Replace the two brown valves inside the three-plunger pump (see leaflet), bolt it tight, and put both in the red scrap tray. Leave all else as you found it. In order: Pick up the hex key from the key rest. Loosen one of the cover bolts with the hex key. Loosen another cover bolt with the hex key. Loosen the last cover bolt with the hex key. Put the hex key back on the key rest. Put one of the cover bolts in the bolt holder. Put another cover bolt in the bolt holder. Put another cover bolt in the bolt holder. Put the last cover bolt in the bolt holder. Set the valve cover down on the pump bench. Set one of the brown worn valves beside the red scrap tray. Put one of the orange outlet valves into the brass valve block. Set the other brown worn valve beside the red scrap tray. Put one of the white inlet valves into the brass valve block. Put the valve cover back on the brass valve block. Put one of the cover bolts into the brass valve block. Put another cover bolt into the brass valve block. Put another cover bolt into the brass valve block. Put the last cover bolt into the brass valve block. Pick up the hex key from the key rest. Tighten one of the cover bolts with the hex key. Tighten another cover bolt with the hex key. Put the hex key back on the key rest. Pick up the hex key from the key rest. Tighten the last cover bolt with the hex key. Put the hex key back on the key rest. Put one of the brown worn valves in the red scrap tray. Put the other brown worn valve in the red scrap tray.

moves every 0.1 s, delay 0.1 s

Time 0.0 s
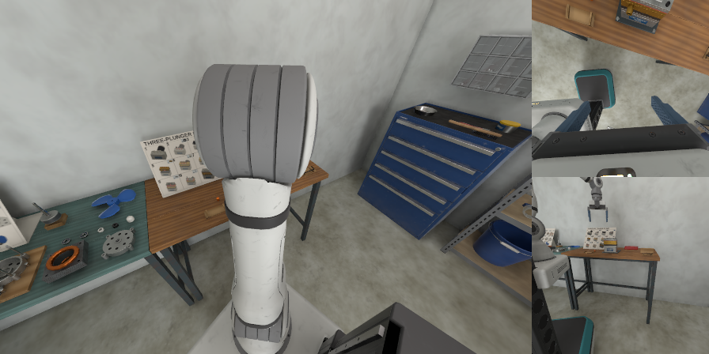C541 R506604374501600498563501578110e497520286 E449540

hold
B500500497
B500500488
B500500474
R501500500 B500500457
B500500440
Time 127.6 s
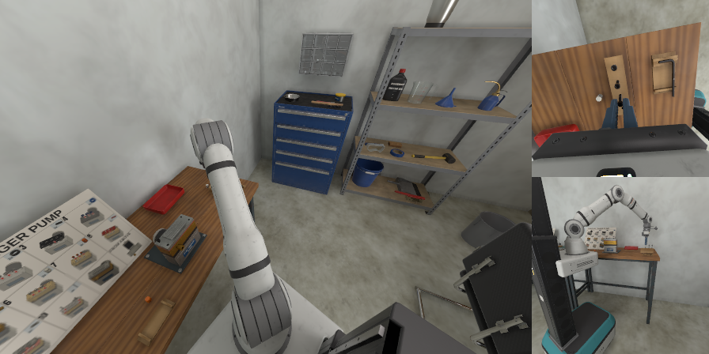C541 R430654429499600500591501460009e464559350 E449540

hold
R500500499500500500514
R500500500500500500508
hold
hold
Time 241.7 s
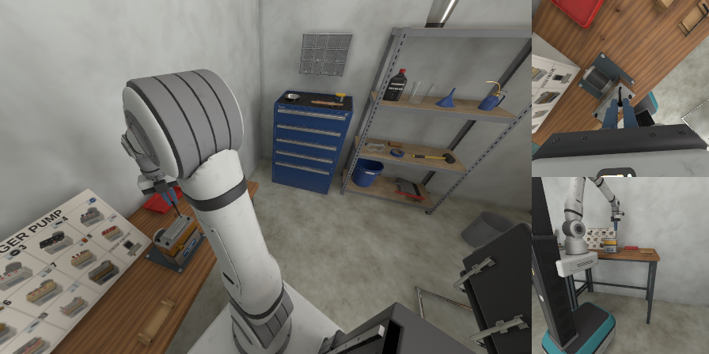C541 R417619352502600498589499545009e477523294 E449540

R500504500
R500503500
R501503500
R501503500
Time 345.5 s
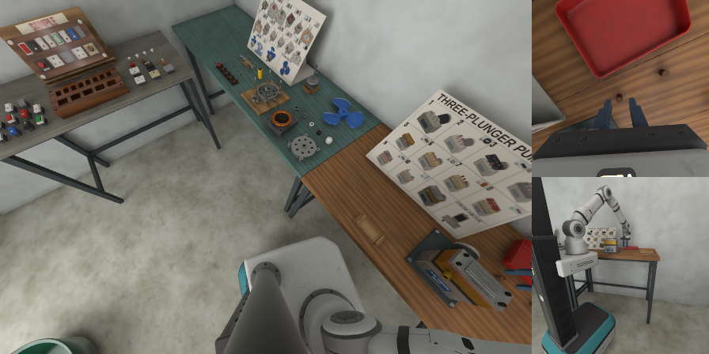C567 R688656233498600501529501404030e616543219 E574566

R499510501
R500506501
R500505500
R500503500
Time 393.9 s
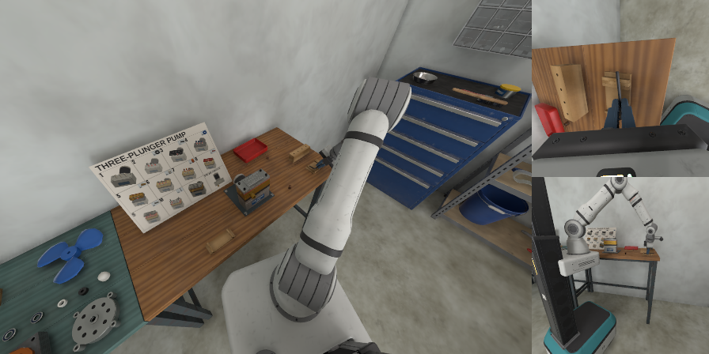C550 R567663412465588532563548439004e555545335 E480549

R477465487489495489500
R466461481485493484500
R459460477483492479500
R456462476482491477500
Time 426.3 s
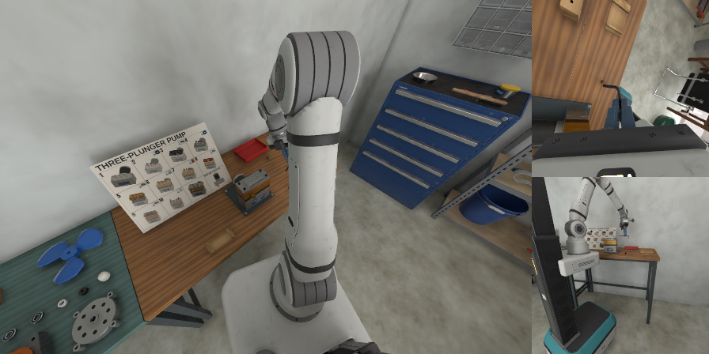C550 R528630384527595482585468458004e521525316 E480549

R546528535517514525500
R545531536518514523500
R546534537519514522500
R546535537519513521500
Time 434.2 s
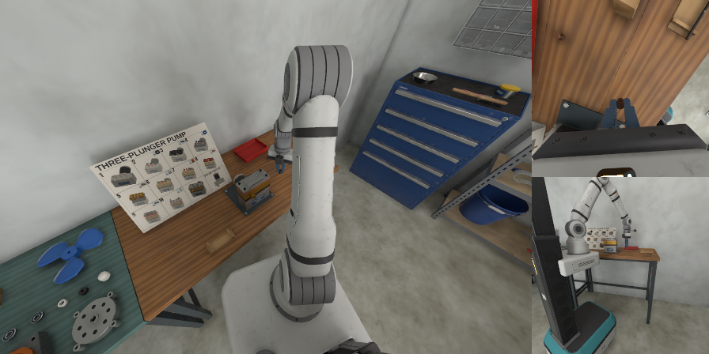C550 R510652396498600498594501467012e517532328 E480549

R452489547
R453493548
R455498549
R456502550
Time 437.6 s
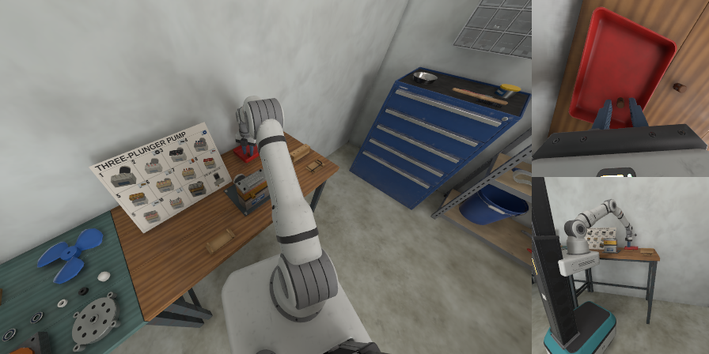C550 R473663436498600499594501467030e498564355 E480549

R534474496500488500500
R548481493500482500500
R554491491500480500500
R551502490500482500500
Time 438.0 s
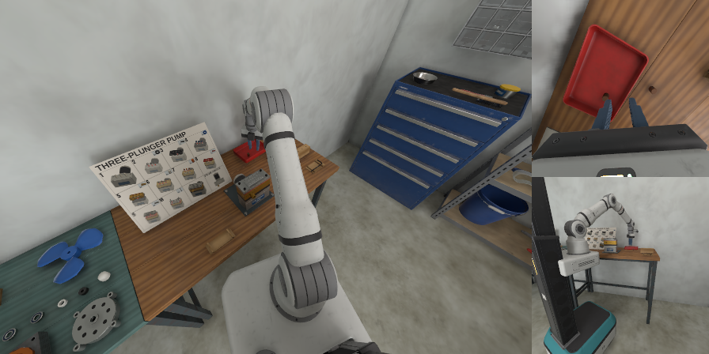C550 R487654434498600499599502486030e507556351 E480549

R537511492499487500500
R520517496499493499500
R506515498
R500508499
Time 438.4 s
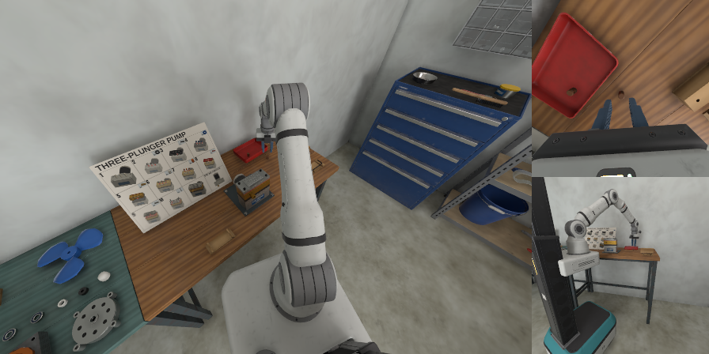C550 R500659431499600498600501501030e511555352 E480549

hold
hold
R500500500
R500501500
R500509499
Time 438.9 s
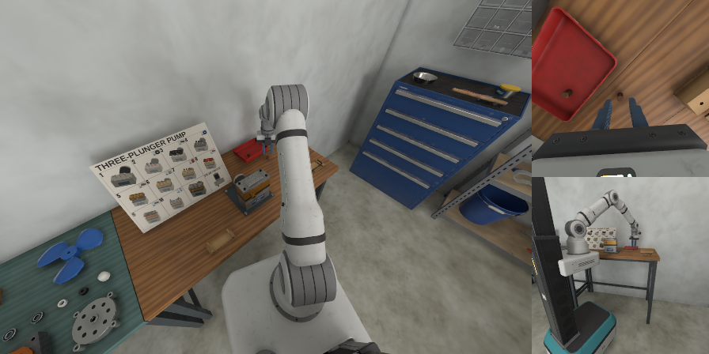C550 R500660431499600498600501501030e511556352 E480549

R500516499
R500517499
R501511500
R500507500
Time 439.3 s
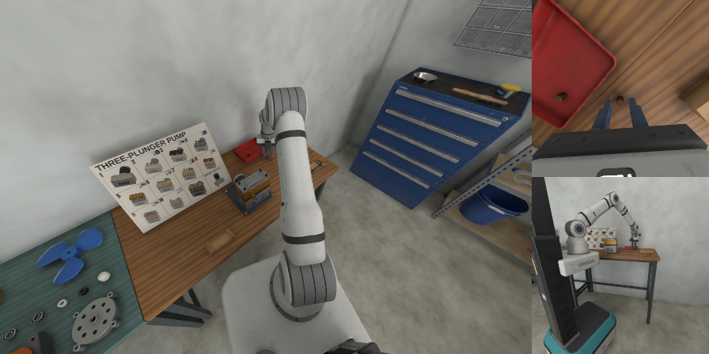C550 R500666431499600498600501501030e511558354 E480549

R500506500
hold
R500501500
hold
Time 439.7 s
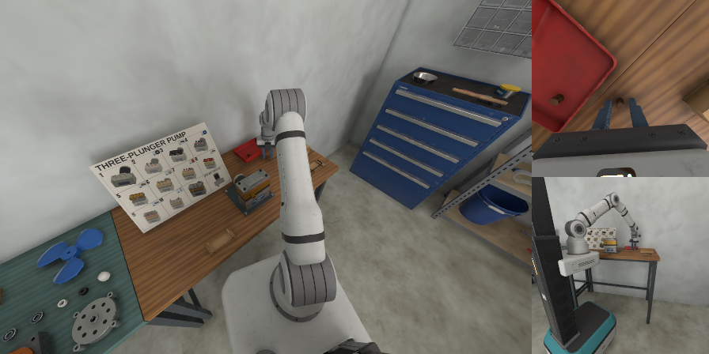C550 R500668431499600498600501501030e511559354 E480549

hold
R500499500500500500470
hold
hold
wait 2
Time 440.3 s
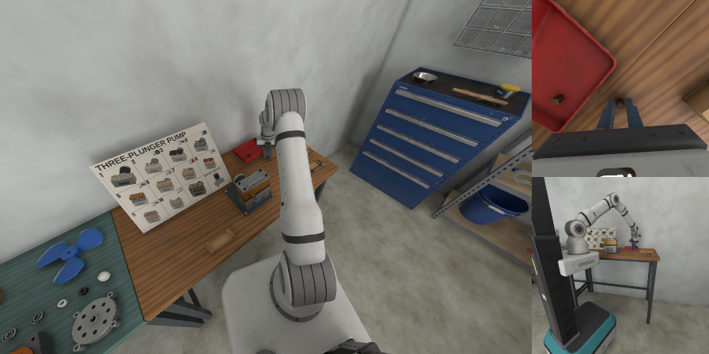C550 R500667431499600498600501501013e511559354 E480549

hold
R500498500
R500490500
R498479502
R491469511
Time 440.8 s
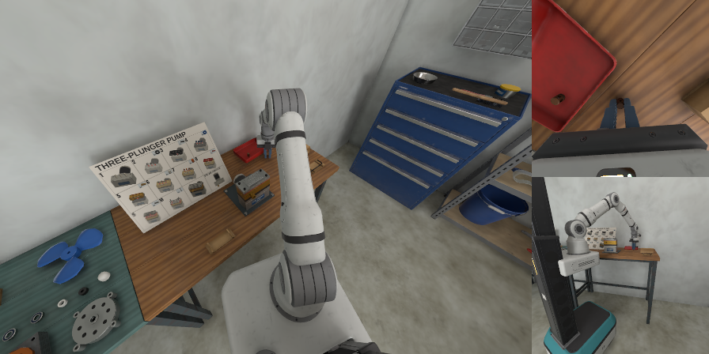C550 R500665431499600498600501501012e511557353 E480549

R481466522
R472477534
R468493538
R474508530
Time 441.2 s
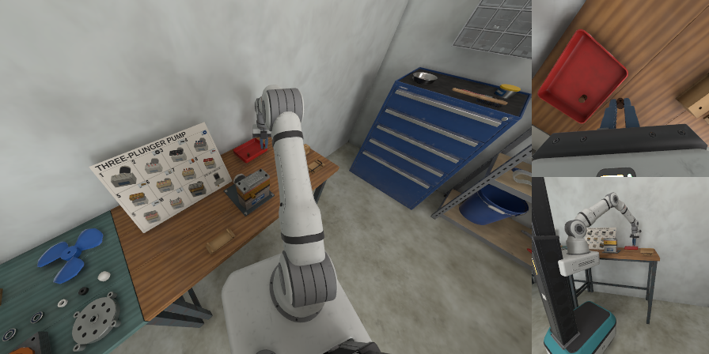C550 R492654441499600498600501501012e506565358 E480549

R485515518
R495511506
hold
R500500500
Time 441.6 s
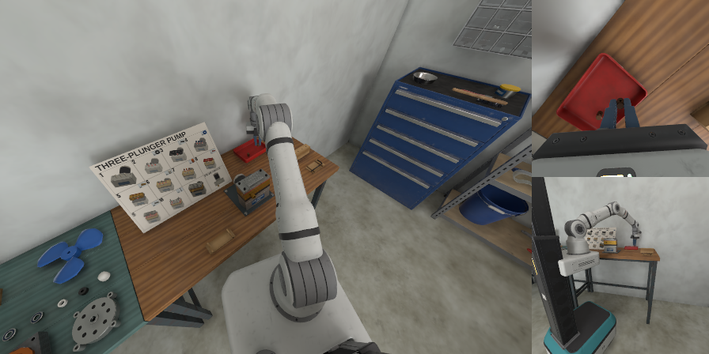C550 R486658447499600498600501501012e504572361 E480549

R500500500
hold
R500503500
R500507500
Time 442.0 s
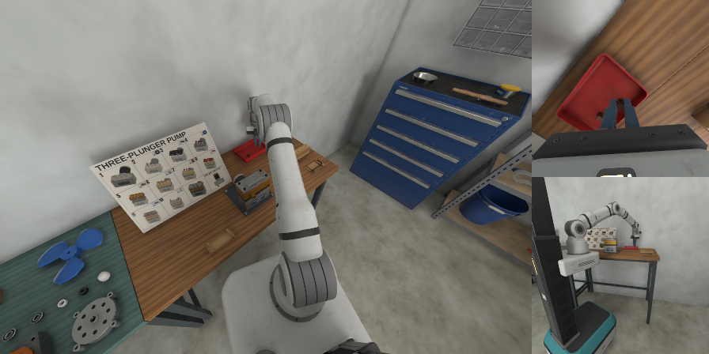C550 R486658447499600498600501501012e504572361 E480549

R500512500
R500513500
R500512500
R501510500
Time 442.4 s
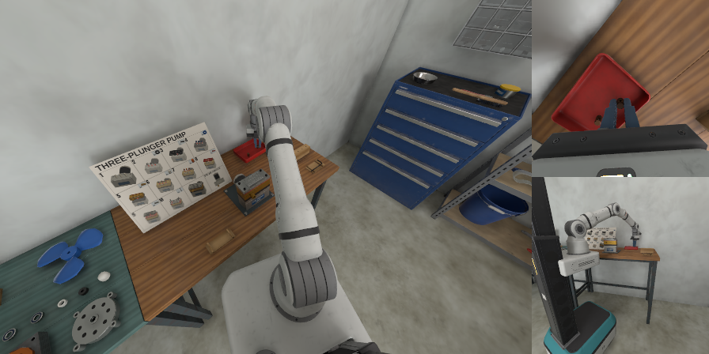C550 R486663448499600498600501501012e504574362 E480549

R501509500
R501507500
R500505500
hold
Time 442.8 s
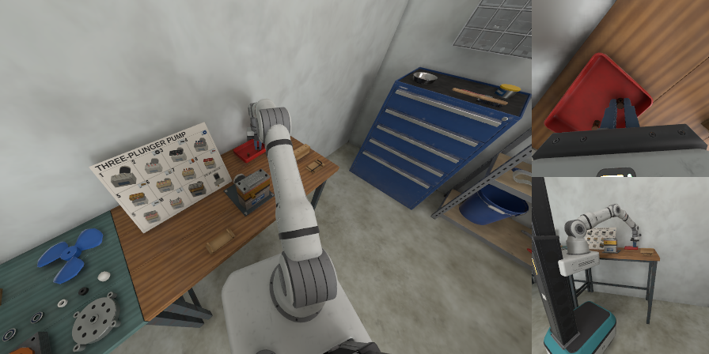C550 R486666448499600498600501501012e504576363 E480549

hold
R500502499500500500522
hold
hold
hold
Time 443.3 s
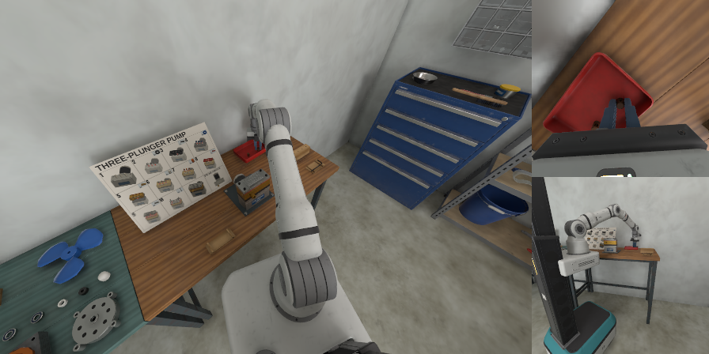C550 R486667447499600498600501501023e504576363 E480549

hold
hold
R500493500
R499483500
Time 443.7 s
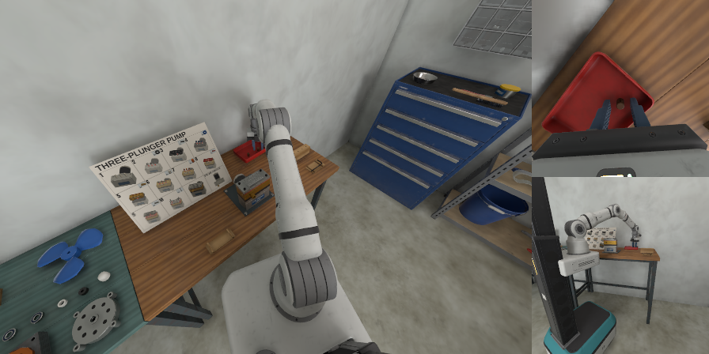C550 R486666447499600498600501501034e504575362 E480549

R499470499
R500462498
R502457492
R504456483
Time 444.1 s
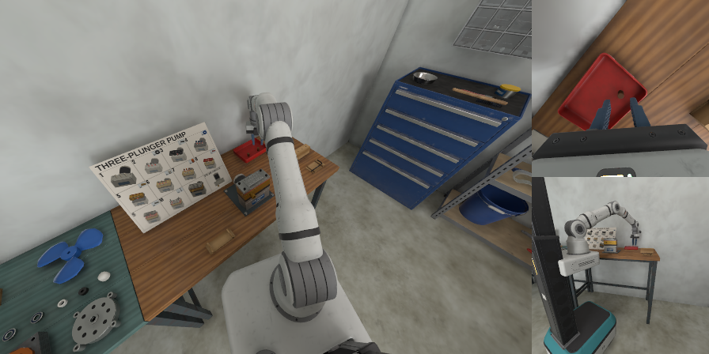C550 R486650445499600498600501501034e505568359 E480549

R504456475
R505458472
R505465474
R504473480
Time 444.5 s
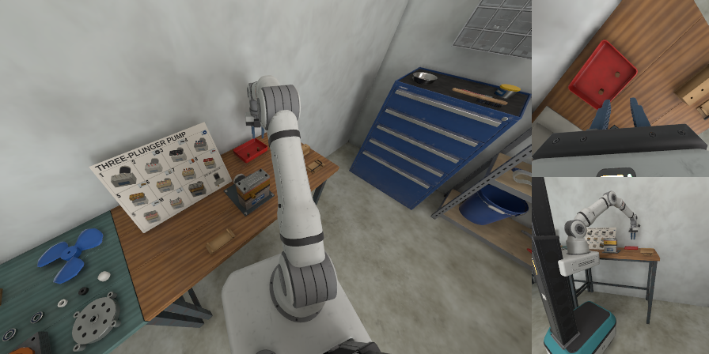C550 R488635435499600498600501501034e507552349 E480549

R503483488
R501493495
hold
hold
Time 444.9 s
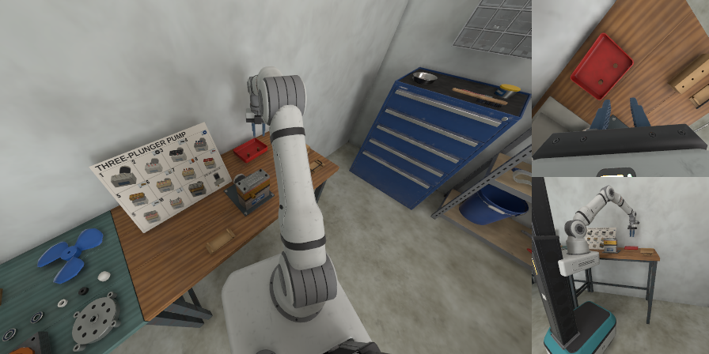C550 R489632433499600498600501501034e507549345 E480549

hold
R500499499
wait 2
R500500500
hold
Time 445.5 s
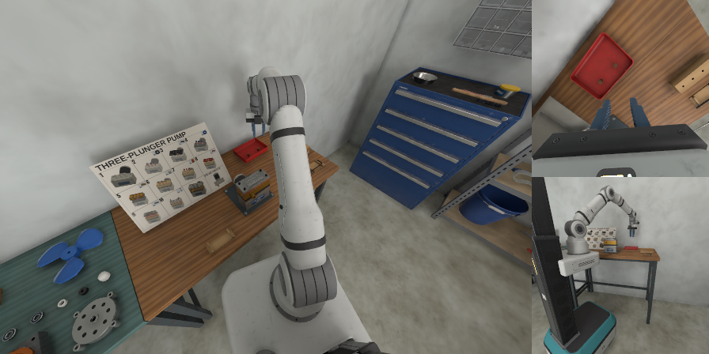C550 R489632433499600498600501501034e507549345 E480549

hold
hold
hold
hold
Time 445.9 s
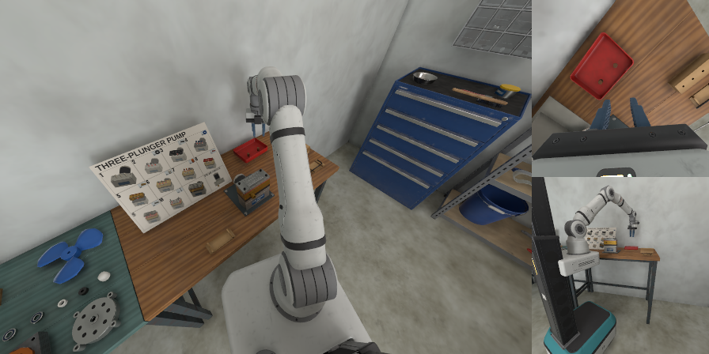C550 R489632433499600498600501501034e507549345 E480549

hold
hold
hold
hold
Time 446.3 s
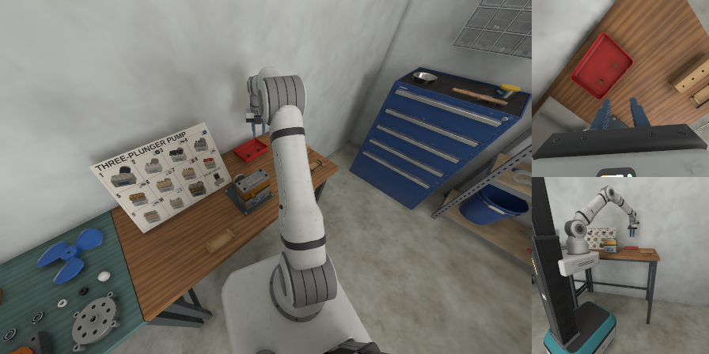C550 R489632433499600498600501501034e507549345 E480549

done
